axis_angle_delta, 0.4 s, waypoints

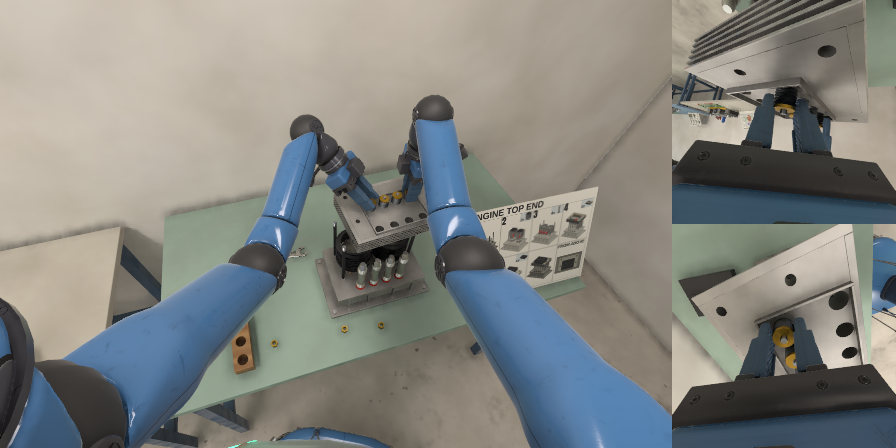R 699 -78 330, -1 2 -100, -95 -30 0, 26. L 646 20 339, -13 -69 -72, 99 -16 -2, 25. Base. Camera 110 15 924, 61 10 -79, 17 -99 0

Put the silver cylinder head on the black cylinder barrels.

right position: -0.3 -0.2 0.7; rotation: 0.35 -0.12 0.93 0.9; gripper: 0.0
left position: -0.3 -0.2 0.6; rotation: -0.84 -0.04 -0.54 0.5; gripper: 0.0
base: -1.9 4.9 -3.6
